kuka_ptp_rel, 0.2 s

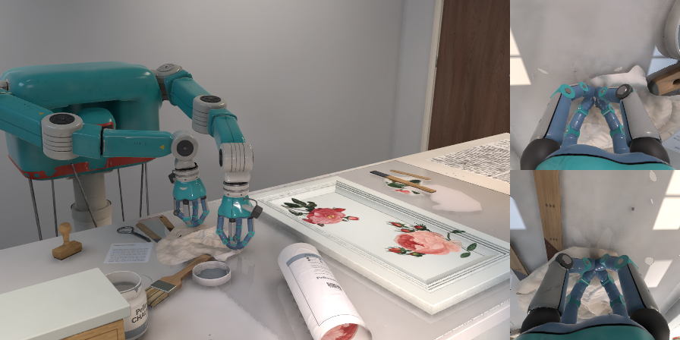R joints 85 -5 -71 48 77 -81 22, 470 119 13, 5 6 -100, 70 71 8, 0, tips 0 -6 118, 5 0 117, 0 6 117, -5 0 117. L joints 83 14 -72 23 -93 78 -22, 637 143 12, 6 -5 -100, 70 -71 8, 3, tips 0 7 120, 8 0 120, 0 -10 120, -9 0 120. Torso joints 480. Camera 1605 -476 566, -78 54 -30, 57 82 1

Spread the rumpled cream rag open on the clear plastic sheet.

R: SET_thumb({thumb_x 0.0, thumb_y -14.5, thumb_z 10.8})
R: SET_index({index_x 18.6, index_y 0.0, index_z 16.7})
R: SET_middle({middle_x 0.0, middle_y 17.8, middle_z 16.8})
R: SET_ring({ring_x -17.8, ring_y 0.0, ring_z 16.7})
L: GRIP(2.2)
L: SET_thumb({thumb_x 0.0, thumb_y 1.2, thumb_z 1.4})
L: SET_index({index_x 3.4, index_y 0.0, index_z 2.7})
L: SET_middle({middle_x 0.0, middle_y -3.3, middle_z 1.8})
L: SET_ring({ring_x -3.3, ring_y 0.0, ring_z 2.9})
